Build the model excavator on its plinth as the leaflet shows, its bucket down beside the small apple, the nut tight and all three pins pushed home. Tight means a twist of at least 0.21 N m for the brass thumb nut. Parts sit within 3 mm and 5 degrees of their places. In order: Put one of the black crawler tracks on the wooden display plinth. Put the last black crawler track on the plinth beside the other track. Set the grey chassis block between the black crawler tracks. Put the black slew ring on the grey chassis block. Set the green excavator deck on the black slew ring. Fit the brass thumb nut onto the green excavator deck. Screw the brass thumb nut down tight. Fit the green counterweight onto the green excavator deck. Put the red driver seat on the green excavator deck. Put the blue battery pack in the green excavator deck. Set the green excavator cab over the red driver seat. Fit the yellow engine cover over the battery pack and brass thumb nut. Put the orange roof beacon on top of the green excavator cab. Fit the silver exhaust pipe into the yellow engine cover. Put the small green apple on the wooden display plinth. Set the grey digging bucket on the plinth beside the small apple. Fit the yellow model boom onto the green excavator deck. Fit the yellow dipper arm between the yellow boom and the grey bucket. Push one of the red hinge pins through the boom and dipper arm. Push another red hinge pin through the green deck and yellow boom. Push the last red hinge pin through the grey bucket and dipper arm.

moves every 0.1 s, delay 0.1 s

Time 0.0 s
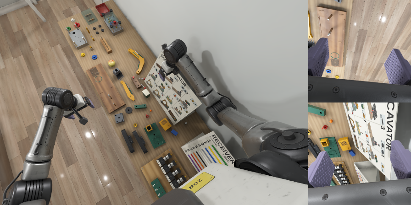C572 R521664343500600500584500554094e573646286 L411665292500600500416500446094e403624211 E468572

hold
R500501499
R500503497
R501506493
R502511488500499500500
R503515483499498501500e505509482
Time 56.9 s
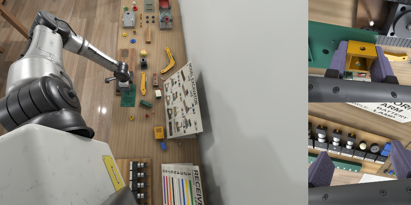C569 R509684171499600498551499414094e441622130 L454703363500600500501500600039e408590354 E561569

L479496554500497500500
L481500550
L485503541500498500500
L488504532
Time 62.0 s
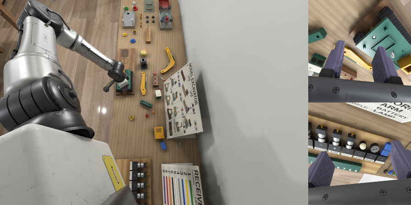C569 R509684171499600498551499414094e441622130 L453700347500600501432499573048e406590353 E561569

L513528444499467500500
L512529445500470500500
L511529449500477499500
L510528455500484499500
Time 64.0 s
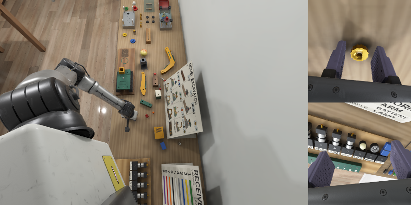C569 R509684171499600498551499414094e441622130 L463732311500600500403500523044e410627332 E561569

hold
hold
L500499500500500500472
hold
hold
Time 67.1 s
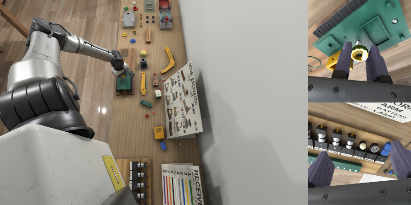C569 R509684171499600498551499414094e441622130 L447706378500600500432500426027e404596350 E561569

hold
hold
hold
L500502500
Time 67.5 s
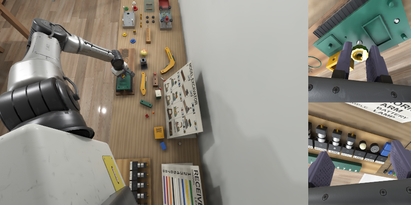C569 R509684171499600498551499414094e441622130 L447706378500600500432500427027e404596350 E561569

L500504500
L500506500
L500506500
L500505500
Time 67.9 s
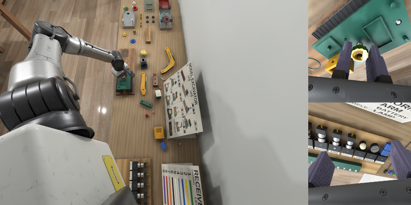C569 R509684171499600498551499414094e441623130 L447708378500600500432500427027e405599349 E561569

L500505500
L500505500
L500505500
L500503500
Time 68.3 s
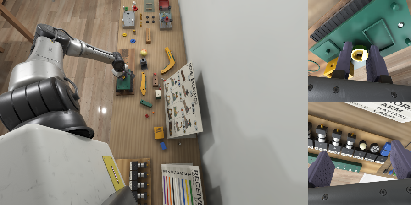C569 R509684171499600498551499414094e441622130 L447710378500600500432500427027e405601348 E561569

L500500500
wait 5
L500500500500523499500
L500500500500546499500
L500500500500554499500
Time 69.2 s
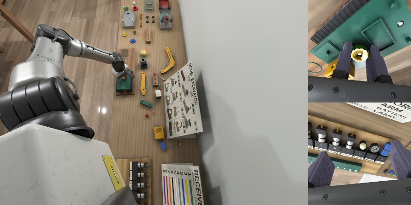C569 R509684171499600498551499414094e441622130 L447710378500600500417500445027e405600349 E561569

L500500500500555499500
L500500500500556499500
L500500500500555499500
L500500500500555499500
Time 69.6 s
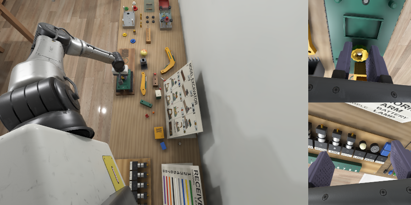C569 R509684171499600498551499414094e441622130 L447710378500600499403500525027e406599349 E561569

L500500500500555499500
L500500500500555499500
L500500500500556500500
L500500500500556500500
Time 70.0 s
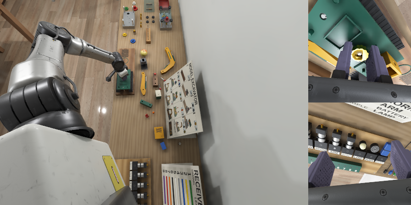C569 R509684171499600498551499414094e441623130 L447710378500600500453501588027e407599350 E561569

L500500500500555500500
L500500500500555500500
L500500500500556500500
L500500500500556500500
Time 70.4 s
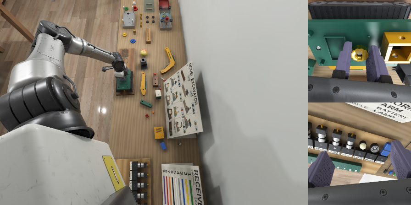C569 R509684171499600498551499414094e441622130 L447710378500600500544500590027e407598350 E561569

L500500500500555500500
L500500500500555500500
L500500500500556500500
L500500500500556500500
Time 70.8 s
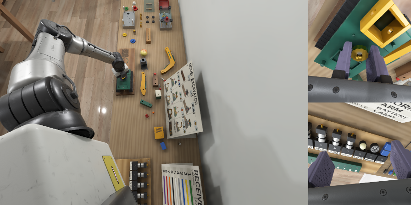C569 R509684171499600498551499414094e441622130 L447710378500600500593500537027e408598351 E561569

L500500500500555500500
L500500500500555500500
L500500500500552500500
L500500500500535500500
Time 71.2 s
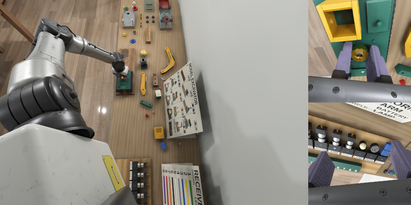C569 R509684171499600498551499414094e441622130 L447710378500600500590500456027e408597351 E561569

L500500500500516500500
L500500500500507500500
L500500500500505500500e502497502
L500500500500506500500
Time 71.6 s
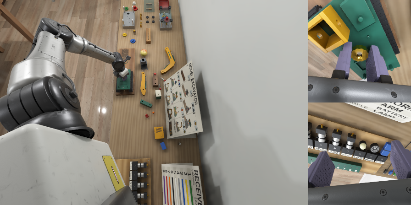C569 R509684171499600498551499414094e441623130 L447710378500600500576500435027e409597352 E561569

L500500500500506500500
L500500500501505500500
L500500500500505500500
L500500500500506500500
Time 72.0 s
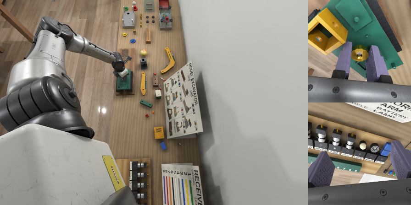C569 R509684171499600498551499414094e441622130 L447710378500600500570500429027e409597352 E561569

L500500500500506500500
L500500500500505500500
L500500500500505500500
L500500500500506500500
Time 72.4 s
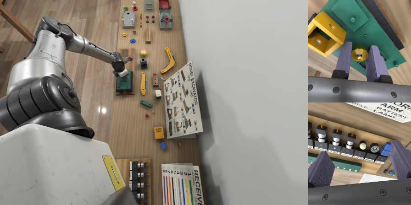C569 R509684171499600498551499414094e441622130 L447710378500600500564500423027e409596352 E561569

L500500500500506500500
L500500500500506500500
L500500500500505500500
L502501499500506500500e505498503
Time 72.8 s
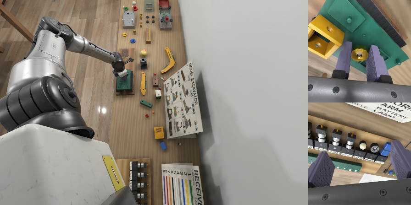C569 R509684171499600498551499414094e441622130 L447710378500600500557500418027e409596352 E561569

L504502497500506500500e513494508
L503501498500506500500e517490511
L500500500500505500500e516488510
Le510493506
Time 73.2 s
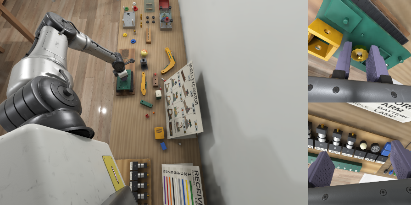C569 R509684171499600498551499414094e441622130 L447710378500600500549500413027e415592356 E561569

hold
hold
L500500500
L500500500500500500510
L500500500500500500506
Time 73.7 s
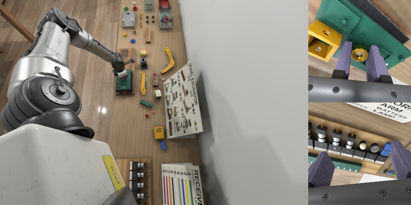C569 R509684171499600498551499414094e441623130 L447710378500600500548500412027e416592356 E561569

hold
hold
hold
hold
